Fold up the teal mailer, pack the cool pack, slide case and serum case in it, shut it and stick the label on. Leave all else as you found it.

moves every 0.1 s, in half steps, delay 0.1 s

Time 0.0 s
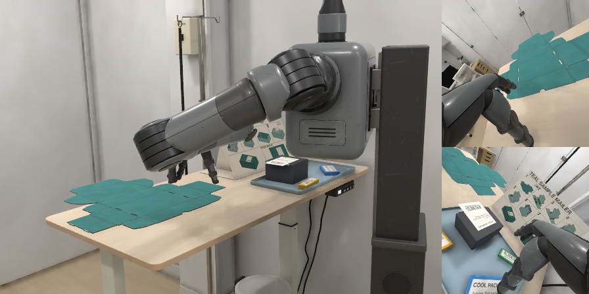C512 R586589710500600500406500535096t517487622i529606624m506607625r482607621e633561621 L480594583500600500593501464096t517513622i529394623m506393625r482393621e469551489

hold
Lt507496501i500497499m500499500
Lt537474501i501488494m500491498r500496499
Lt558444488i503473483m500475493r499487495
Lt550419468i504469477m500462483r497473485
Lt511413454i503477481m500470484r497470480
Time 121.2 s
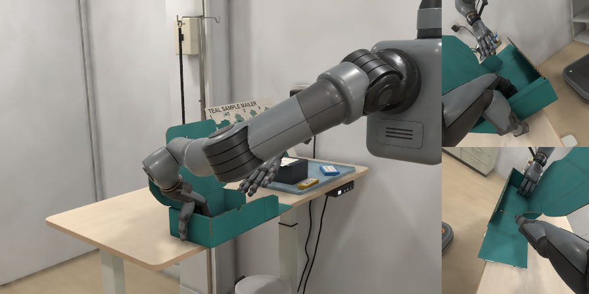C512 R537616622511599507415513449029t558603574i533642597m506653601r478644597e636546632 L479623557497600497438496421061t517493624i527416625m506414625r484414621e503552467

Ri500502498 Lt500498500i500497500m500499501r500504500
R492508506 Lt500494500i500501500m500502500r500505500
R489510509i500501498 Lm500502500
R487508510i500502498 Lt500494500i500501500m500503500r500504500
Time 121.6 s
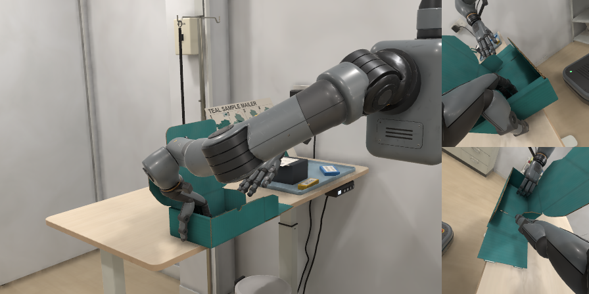C512 R537617623511599507415513449029t558603574i533643597m506653601r478644597e636546632 L479623557497600498438496422058t517490624i527417625m506416624r484418621e503552467

hold
Ri500501498 Lt500497500m500502500
R493506505i500502498 Lt500499500i500499500
Lt500501500
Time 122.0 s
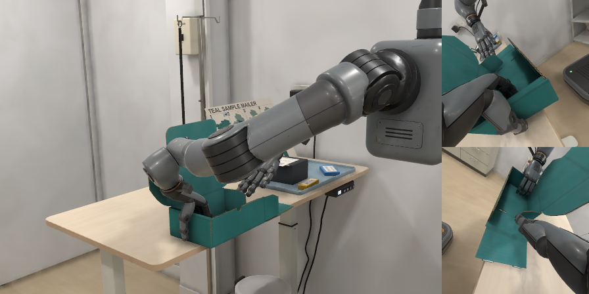C512 R536617623511599507415513449028t558603574i533642598m506653601r478644597e635546632 L479624557497600498438496422056t517489624i527417624m506416624r485421621e503552467

R508504512500496500500i500501498 Lt500501500m500501501
R543498529500492500500i500502498 Lt500501500i500498501
R576492531497488500500
R591490507497486500500i500501498
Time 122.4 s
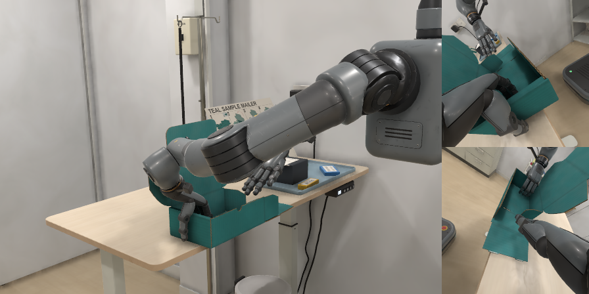C512 R546615627510599507418512444029t558603574i533643597m506653601r478644597e645543634 L479624557497600497438496422059t517492623i527417624m506416624r485421621e503552467

R592490478497488500500i500502498e590466503
R586494458497490500500e584462498 Lt500499500m500500501
R575502443497492500500i500501498
R551516425498498499500i500502498
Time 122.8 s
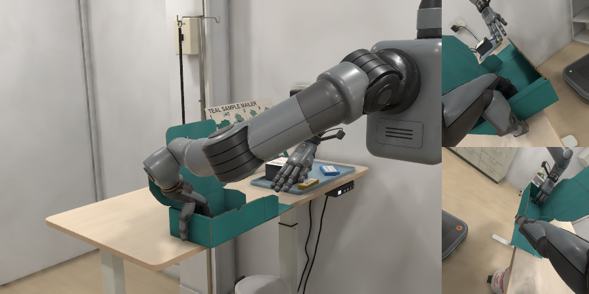C512 R566613618507599507423510438029t558603574i533643597m506653601r478644597e663536633 L479624557497600497438496422059t517492623i527417624m506416624r485421621e503552468

R524528410497504497500 Lt500499500
R504536403497508497500i500501498
R485534419498508499500i500502498
R459526455500506500500
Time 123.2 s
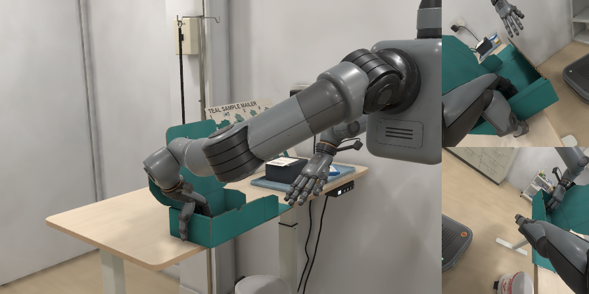C512 R570620598508599506420510441028t558603574i533642598m506653601r478644597e665543631 L479624557497600497438496422059t517493623i527417624m506416624r485421621e503552468

R441516495i500501498
R438508526498492499500i500502498
R441504542498484499500
R438502539500482500500i500501498
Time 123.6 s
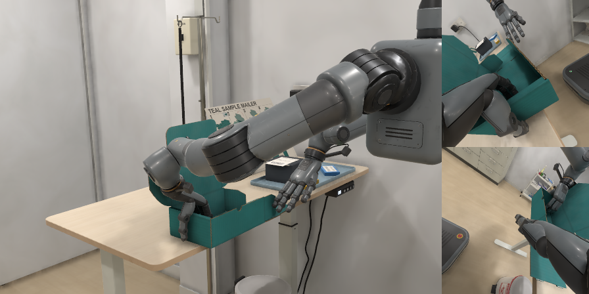C512 R558621600508599507423511437029t558603574i533643597m506653601r478644598e654547632 L479624557497600497438496422059t517493623i527417624m506416624r485421621e503552468

R435500534500484500500i500502498
R433496535500486500500
R435496534500488500500i500501498r500501498
R435496526498488499500i500502498
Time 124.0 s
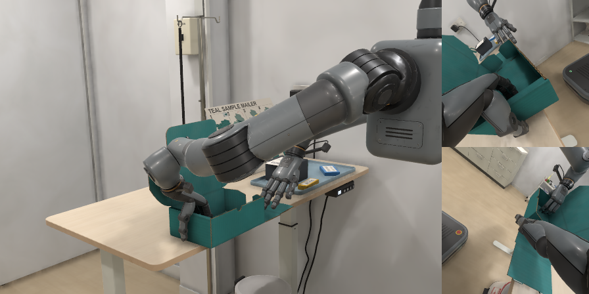C512 R546620607507599508431511429028t558603574i533643597m506652602r478644598e641548632 L479624557497600497438496422059t517493623i527417624m506416624r485421621e503552468

R433500517498488499500m500501499
R431506501500488500500i500501498
R431510491500486500500i500502498m500501498
R434510485500486500500i500500499m500502498r500500501
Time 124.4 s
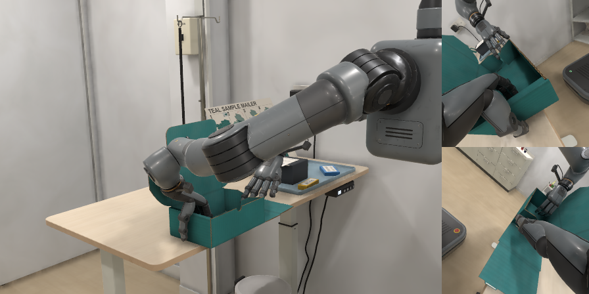C512 R532620608506599508439510422028t558603574i533641599m506653602r478644596e626550629 L479624557497600497438496422059t517493623i527417624m506417624r485421621e503552468

R447510482500488500500i500502498m500500499
R477506481500492500500i500502497
R512502492500498500500m500499501e518492510
R544498519500510500500r500501499
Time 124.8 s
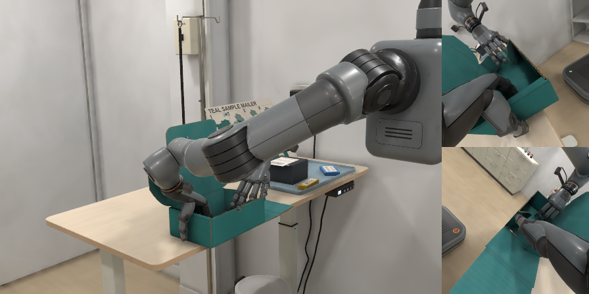C512 R528620604506599509443510418028t558603574i533641599m506653601r478644597e621550627 L479624557497600497438496422060t517493623i527417624m506416624r485421621e503552467

R563496543500520500500i500503496
R568492553498520499500r500501498
R553490545498514499500i500503495
R523496525i500503496
